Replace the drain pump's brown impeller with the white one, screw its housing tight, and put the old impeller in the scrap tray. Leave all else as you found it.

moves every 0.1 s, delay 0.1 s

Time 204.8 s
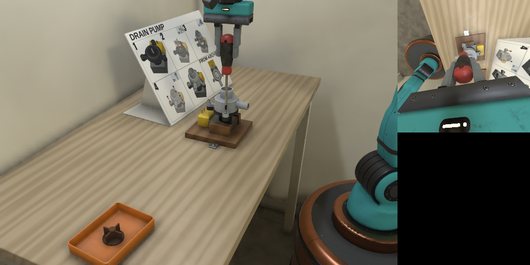C528 R516568483501600500401501515032

R503498500499426501500
R502498501499426501500
R502498501500426500500
R502499501500426500500
R501499501500425500500
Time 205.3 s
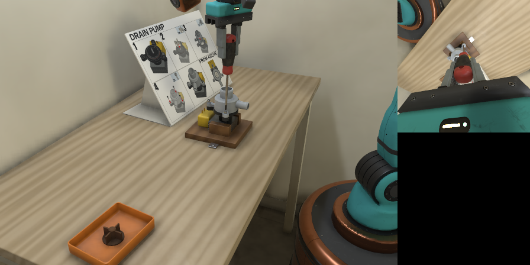C528 R517568483501600500435501424032

R501499501499425500500
R501498502499425500500
R501498502499426500500
R501498502499426500500
R501499501500426500500
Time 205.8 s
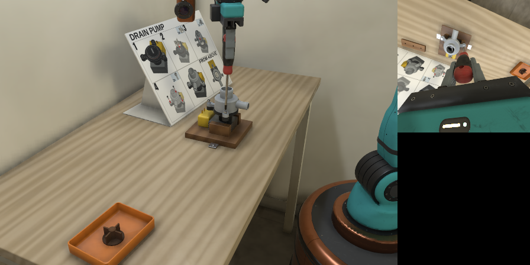C528 R517568483500600500531500405032

R501499501500426500500
R500499501500426500500
R500499501500426499500
R500499501500425499500
R500499501500439499500
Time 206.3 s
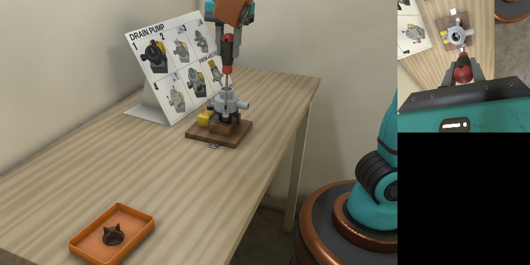C528 R516568484500600501597500476032

R500499500500461500500
hold
R501499500
hold
hold
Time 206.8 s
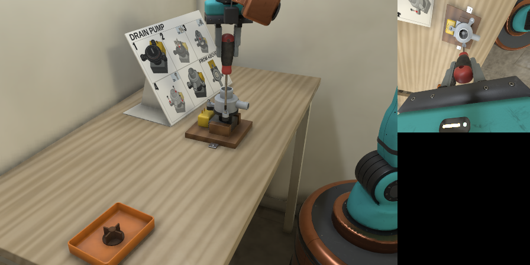C528 R516568484500600501599500510032

R501498500500496500500
R501498500500477499500
R500499500500456499500
R500500500500438500500
R500500500500430500500
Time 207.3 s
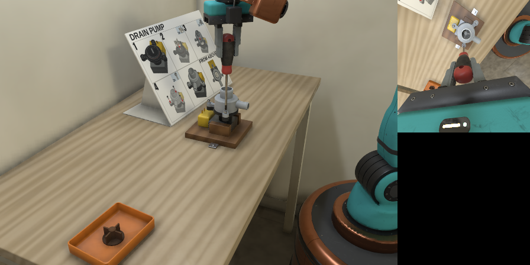C528 R516568484500600500589500545032

R500502500500441500500
R500506500501462500500
R500507500501497500500
R502505501501530500500
R502503501500555500500
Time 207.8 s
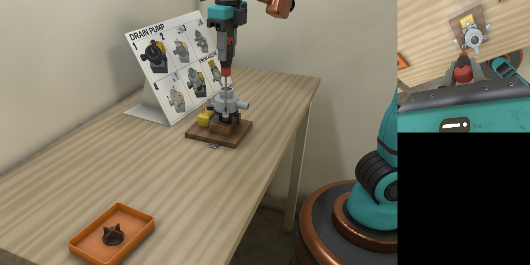C528 R516569483500600501564500577032

R502502501500568500500
R502502501500574500500
R502502501500575500500
R503502501500576500500
R503502501500576500500
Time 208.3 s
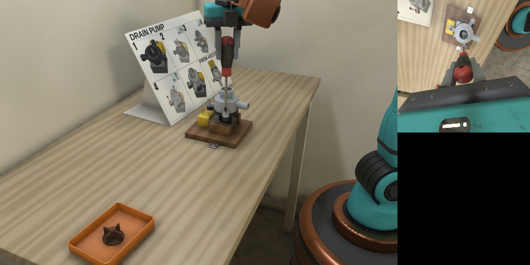C528 R516569484500600501600500491032

R503502500500576500500
R503502500500576500500
R503502499500575500500
R503502499500575500500
R502502498500575500500
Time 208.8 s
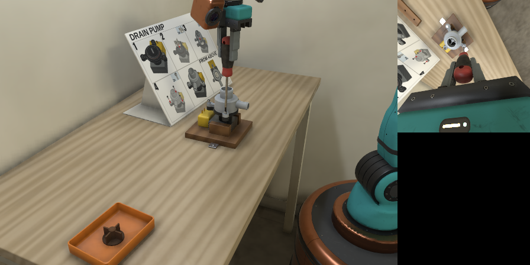C528 R517569484500600500545500411032

R502502498500576500500
R502502498500576500500
R501502498500576500500
R501502498500575500500
R500502498500575500500
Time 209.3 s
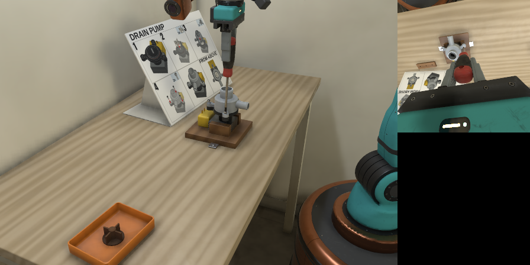C528 R517569483500600500447500415032

R500502499500575500500
R500502499500576500500
R499502499500576500500
R499502499500576500500
R499502500500575500500
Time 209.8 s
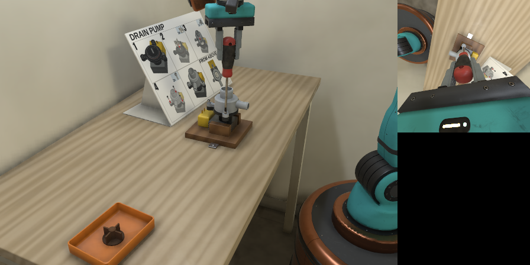C528 R516569483500600500400500501032

R499502500500575500500
R500500500500565500500
R500495500500544500500
R500493500500513500500
R501492500500477500500
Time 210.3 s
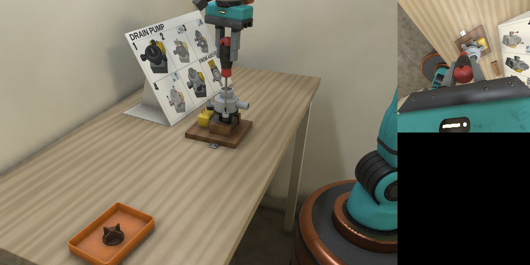C528 R516569483500600500427500569032

R502494500500450500500
R503497500500434500500
R503498500500428500500
R503498500500427500500
R502498500499426501500
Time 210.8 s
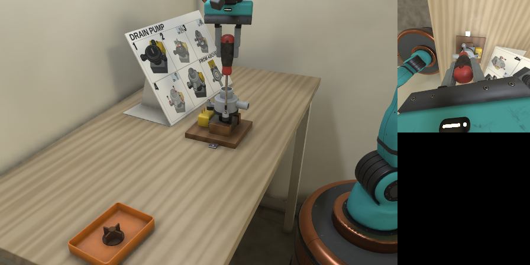C528 R516568483500600500400500495032

R502498500499426501500
R502499501499425501500
R502499501500425500500
R502499502500426500500
R502499502500426500500
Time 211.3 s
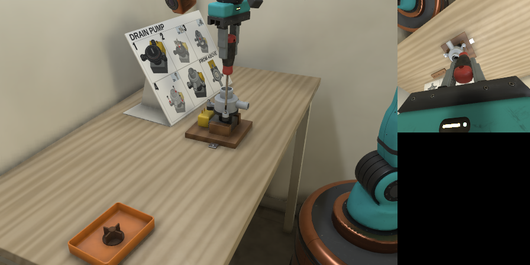C528 R517568483500600500452500412032

R502498502499426500500
R501498502499425500500
R501498502499425500500
R500499501500426500500
R500499501500426500500
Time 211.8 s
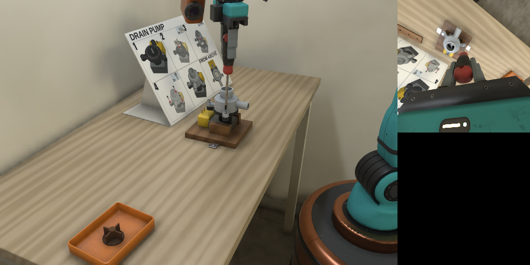C528 R517568484500600500550500413032

R500499501500426500500
R500499501500426499500
R500499501500426499500
R500499501500440499500
R500499500500461499500
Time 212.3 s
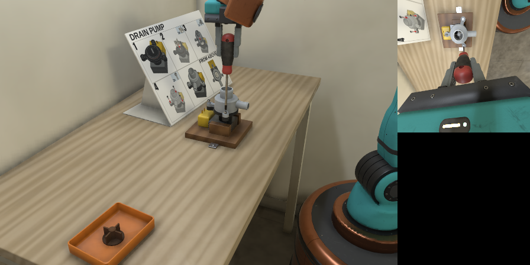C528 R516568484500600500600500494032

hold
R501498500
hold
hold
R501499500500496501500
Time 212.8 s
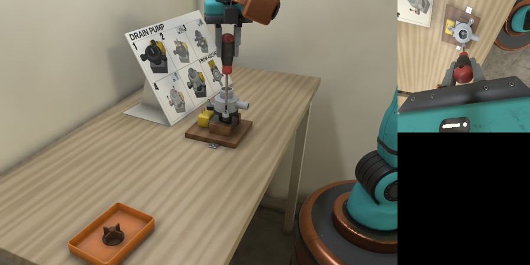C528 R516568484501600500599499510032

R500499500500477501500
R500499500500455501500
R499499500500438500500
R499500500500430500500
R499503500501441499500
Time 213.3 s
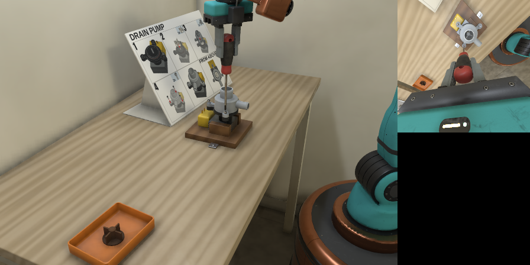C528 R516568484499600500579500562032

R500506500501462500500
R501507500501497500500
R502505500500531500500
R502503501500556500500
R502502501500568500500
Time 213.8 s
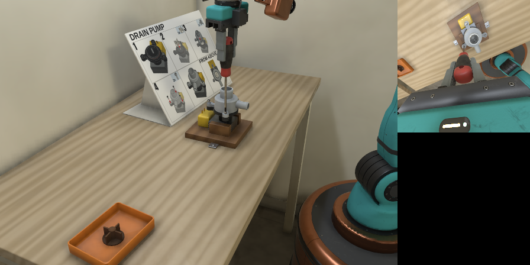C528 R516569484500600501576500565032

R502502501500573500500
R503502501500575500500
R503502500500575501500
R503502500500575501500
R503502500500575501500
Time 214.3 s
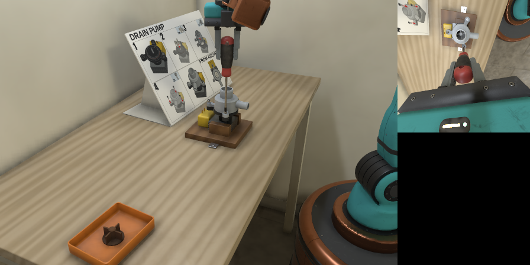C528 R516569484500600501596500471032

R503502499500576500500
R502502499500576500500
R502502499500576500500
R502502499500575500500
R502502499500575501500
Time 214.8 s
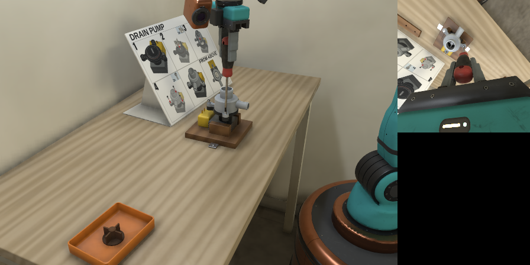C528 R517570483501600500525500403032

R501502498500575500500
R501502498500575500500
R500502498500575500500
R500502498500575500500
R500502499500576500500
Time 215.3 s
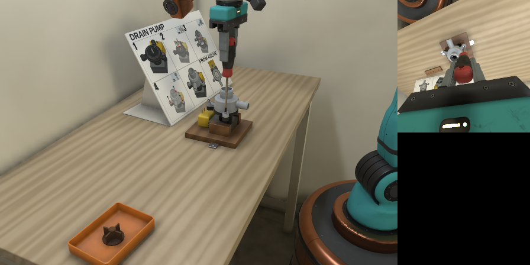C528 R517570483500600500431500427032

R500502499500576500500
R499502499500576500500
R499502499500575500500
R499502500500575500500
R499502500500575500500
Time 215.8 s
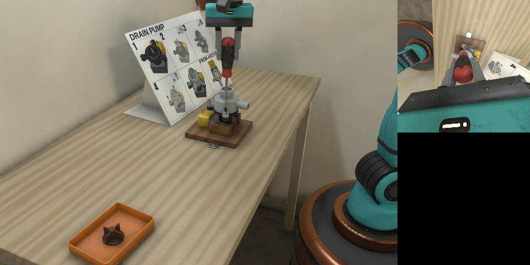C528 R516570483500600500402500521032

R499500500500565500500
R500495500500544500500
R500492500500512500500
R501492500500477500500
R502494500500450500500
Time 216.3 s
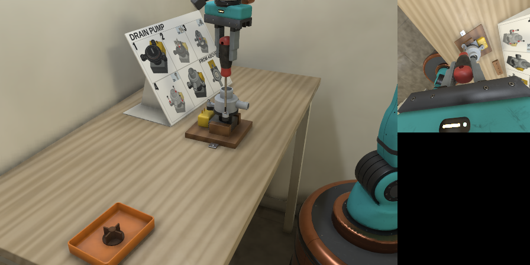C528 R516568483500600500423500564032

R502497500500434500500
R502498500500429501500
R503498500500427501500
R503498500499426501500
R503499500500425500500
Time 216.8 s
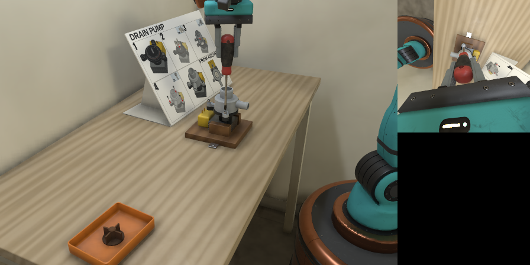C528 R516568483500600500403500475032

R502499501499425500500
R502499501500426500500
R502498502499426500500
R502498502499426500500
R501499502499425500500
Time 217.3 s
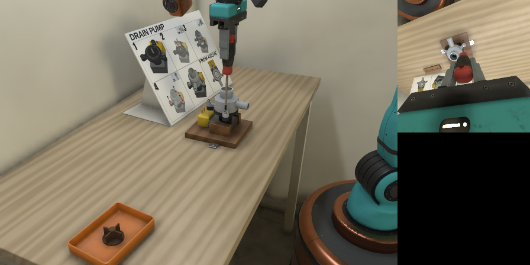C528 R517568483501600500470501405032

R501499502499425500500
R501499502500425500500
R501498501500426500500
R500499501500426500500
R500499501500426500500
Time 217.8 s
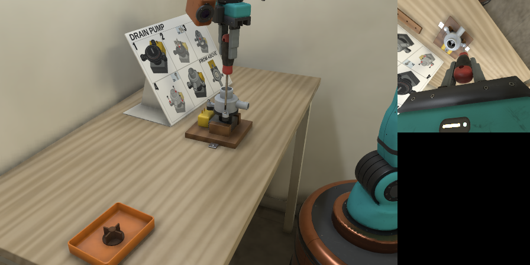C528 R517568484500600501566501425032

R500499501500426499500
R500499501500426499500
R500498501500440499500
R500499500500461499500
hold
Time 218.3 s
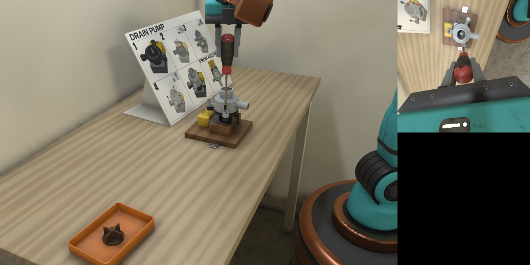C528 R516568484500600501600500504032

R501499500
hold
hold
R501498500500496500500
R500498500500477500500
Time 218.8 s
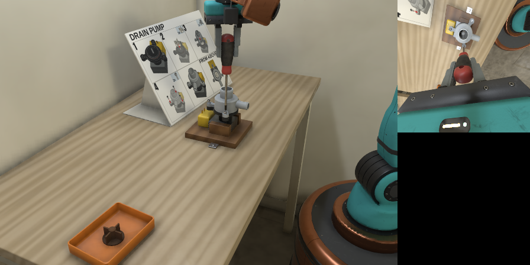C528 R516568484500600501599500511032

R500499500499455500500
R500500500499438500500
R500500500500430500500
R500503499500442500500
R500506499501462500500
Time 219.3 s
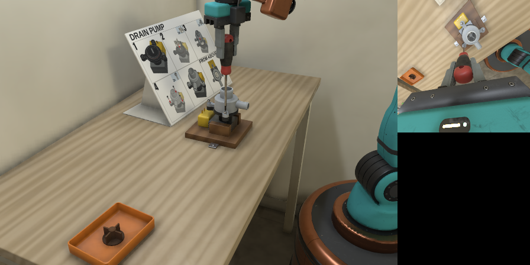C528 R516568484500600500567500575032

R501507500501497500500
R502505501501530500500
R502503501500555500500
R502502501500568500500
R502502501499574500500
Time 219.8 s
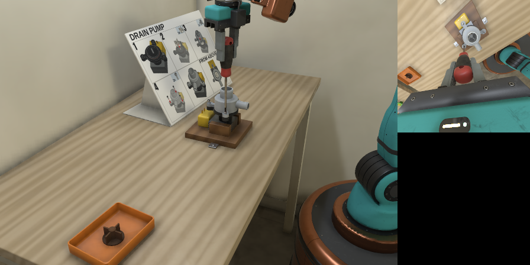C528 R516570484500600501587500550032

R503502501500575500500
R504502501500576501500
R504502500500575501500
R503502500500575500500
R503502499500575500500
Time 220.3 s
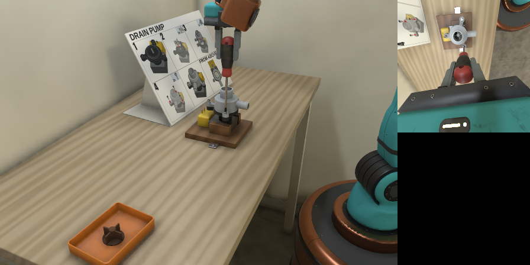C528 R517570484500600501588501453032

R502502499500576500500
R502502499500576500500
R502502499500576500500
R502502498500575500500
R501502498500575500500
